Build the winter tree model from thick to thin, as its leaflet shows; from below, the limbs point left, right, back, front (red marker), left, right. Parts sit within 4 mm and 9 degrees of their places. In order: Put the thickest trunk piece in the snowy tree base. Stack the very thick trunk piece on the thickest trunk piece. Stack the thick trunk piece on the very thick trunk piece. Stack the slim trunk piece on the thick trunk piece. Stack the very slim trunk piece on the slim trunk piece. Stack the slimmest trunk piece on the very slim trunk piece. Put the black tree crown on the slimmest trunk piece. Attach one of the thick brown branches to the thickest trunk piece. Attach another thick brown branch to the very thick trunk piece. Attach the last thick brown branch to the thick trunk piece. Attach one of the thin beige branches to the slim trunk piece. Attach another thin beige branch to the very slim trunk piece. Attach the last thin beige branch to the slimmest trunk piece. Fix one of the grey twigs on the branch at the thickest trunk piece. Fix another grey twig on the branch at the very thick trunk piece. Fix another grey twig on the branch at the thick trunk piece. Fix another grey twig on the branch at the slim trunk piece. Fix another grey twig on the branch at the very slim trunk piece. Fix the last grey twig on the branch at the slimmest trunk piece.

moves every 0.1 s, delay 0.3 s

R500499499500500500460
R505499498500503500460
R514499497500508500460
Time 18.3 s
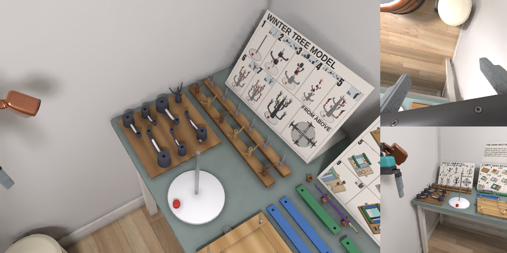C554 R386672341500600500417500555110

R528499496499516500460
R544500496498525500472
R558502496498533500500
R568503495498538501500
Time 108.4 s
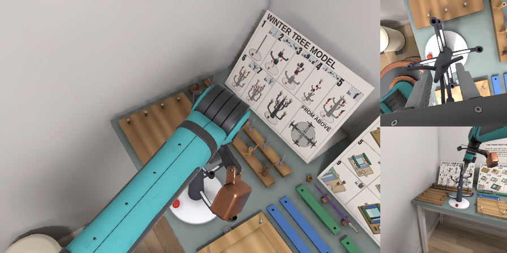C554 R507670349488597521588500547038

R516504511503477502500
R516509518503469502500
R515514521502462502500
R512518524501457501500
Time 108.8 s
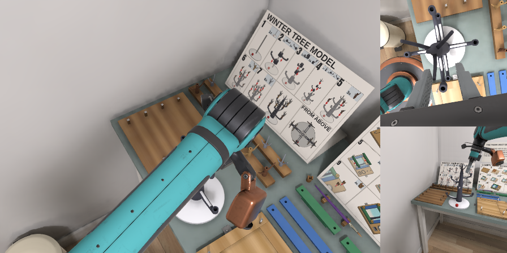C554 R511668345486597522584500554030

R508520524501453500500
R503521525501451499500
R500521527501450499500
R497521528500450499500
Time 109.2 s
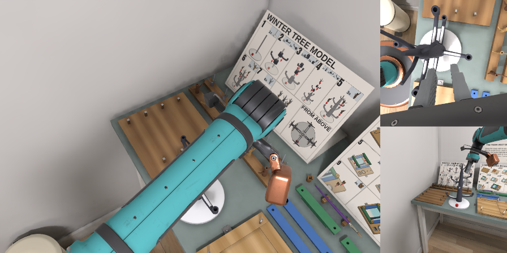C554 R516672352476596516557500582023

R496522529500450498500
R495522529500450498500
R494522528501450498500
R494522527501451498500
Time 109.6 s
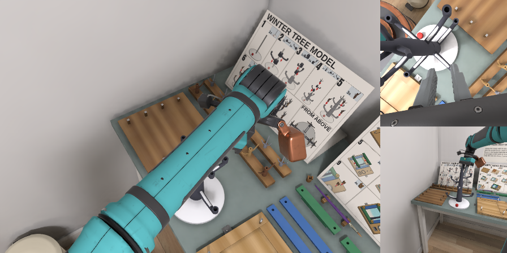C554 R517679361472596502505500600023

R493520524502454498500
R493517520501461499500
R494513515501470499500
R497508509501480499500
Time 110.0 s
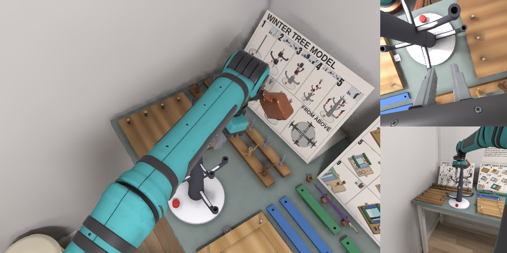C554 R516687370478597487450500587023

hold
hold
hold
hold
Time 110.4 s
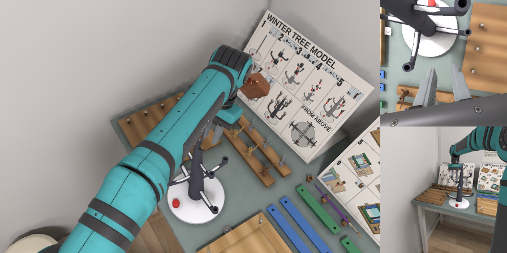C554 R514692376485597480421500562023

hold
hold
hold
R498498500
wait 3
R499499499
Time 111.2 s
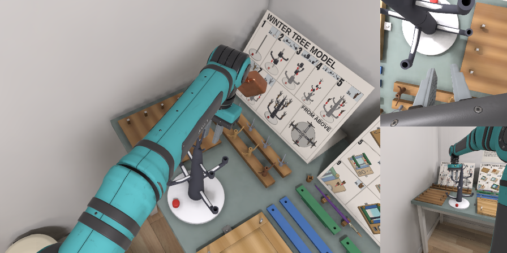C554 R514692376486597481419500559023

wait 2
B504500500
B516499501
B529499502
B533499502
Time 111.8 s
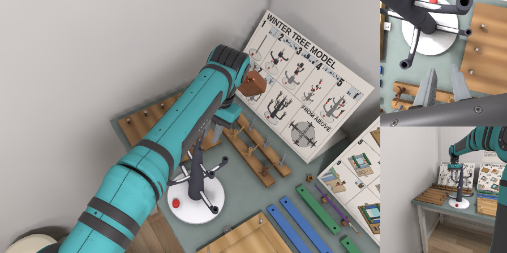C554 R514692377486597481419500559023

B525499501
hold
hold
hold
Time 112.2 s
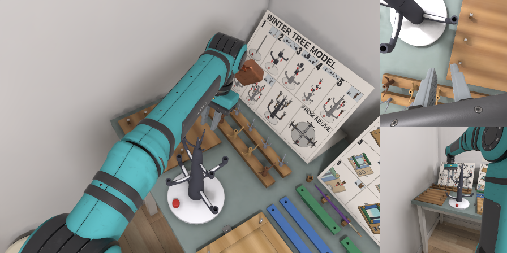C554 R514693389486597480419500558023

hold
hold
hold
hold
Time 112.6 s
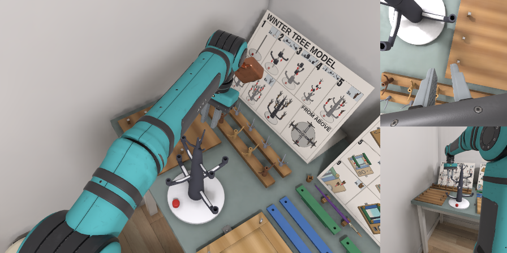C554 R514692389486597481419500558023

R500501501500495500500
R501503505500489500500
R504507510500479500500
R507510514500469500500
R509512517500461500500
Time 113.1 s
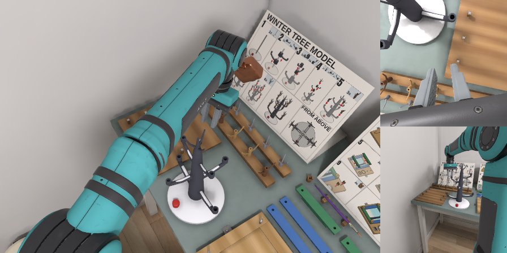C554 R514692390487597480417500556023

R510513520500455500500
R511514522500452500500
R511515523500451500500
R511515523501451499500
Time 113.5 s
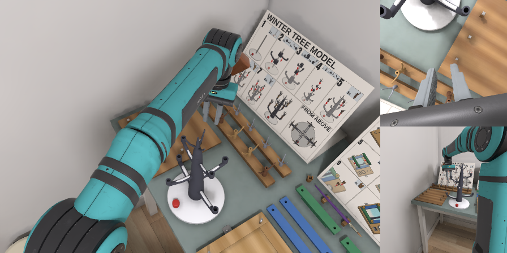C554 R516696395494597477403500525023

R510515524501451499500
R510514524501451500500
R510514524500451500500
R510515524500451500500
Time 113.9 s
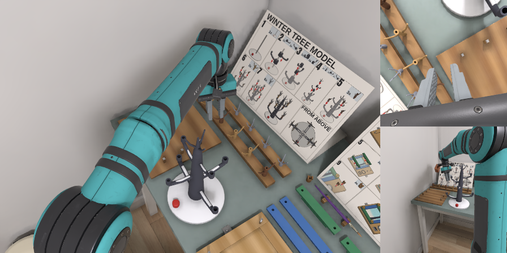C554 R520701402507597477404500470023

R509516524500451499500
R508515523500454499500
R507514521500458499500
R505511516500467500500
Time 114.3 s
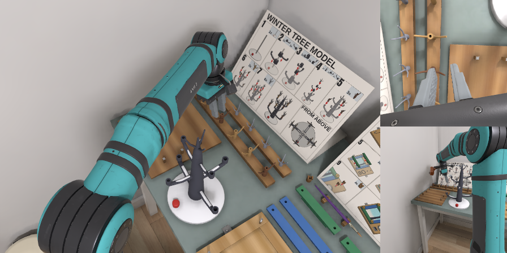C554 R524706410518597484434500424023

R503508512500476500500
R501503506501486500500
hold
R499499500
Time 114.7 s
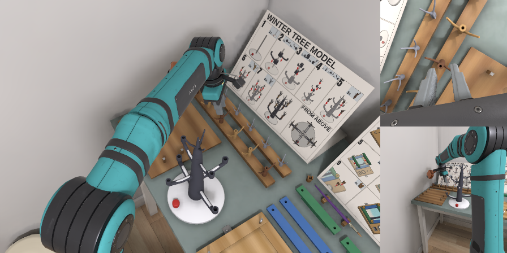C554 R526711417524597494474500403023

hold
R499499499500500500500
hold
R500504498
R500513497
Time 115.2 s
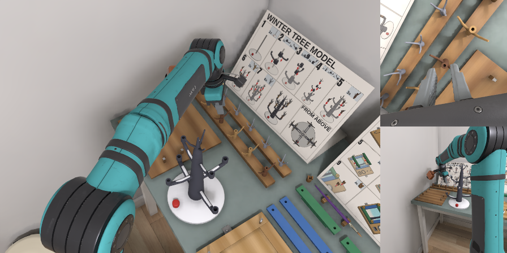C554 R526712418524597496483501402023

R501521496500499500500
R502524497
R502520498
R501512499500500500500
R500505499
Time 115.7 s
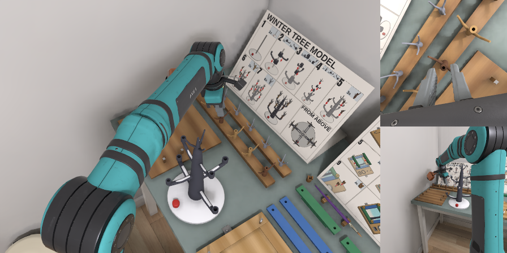C554 R527716418524597496483501401023

hold
R499499499500500500477
hold
hold
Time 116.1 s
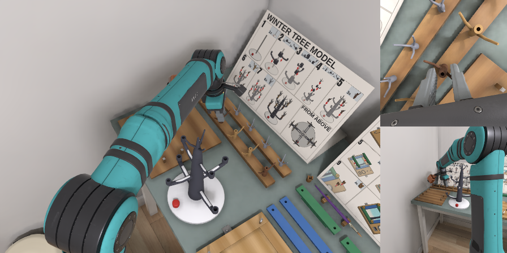C554 R527721417524597496483500401023

hold
hold
hold
R499491499
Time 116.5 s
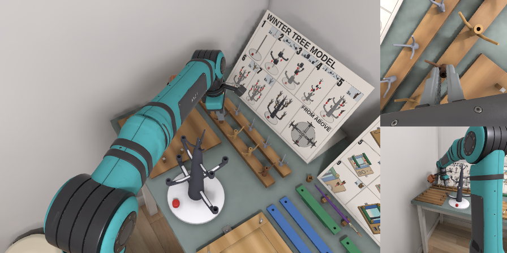C554 R527721417524597496483500401010

R498484499
R497480497
R494481494
R488483489499501499500
R481484482498502498500
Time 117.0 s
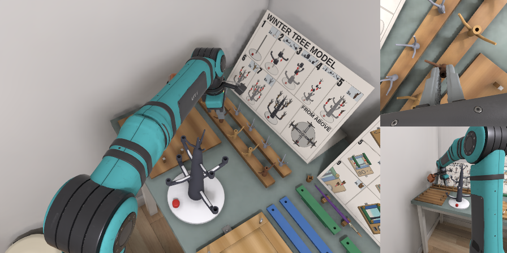C554 R527719417524597496483500401010

R470482471497503497500
R460479460497504497500
R452476451497505497500
R448477447497505498500
